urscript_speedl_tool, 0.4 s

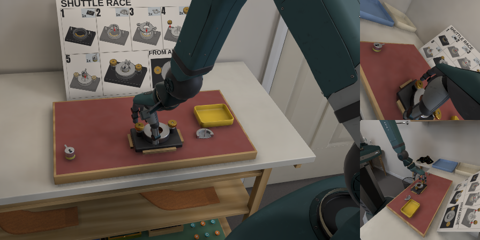R -31 610 727, 0 100 0, -57 0 82, 57, tips 15 -2 124, 15 96 125, 6 43 74. Base. Camera 689, 6 62 79, 100 -9 0

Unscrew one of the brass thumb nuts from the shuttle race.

speedl(in_tool([0.000, -0.008, 0.001, 0.00, -0.01, 0.01]), a=5)
rq_move(104)
set_thumb([0.000, 0.000, 0.000])
set_index([0.000, 0.000, 0.000])
set_middle([0.000, 0.000, 0.000])
set_base([0.000, 0.000, 0.000])
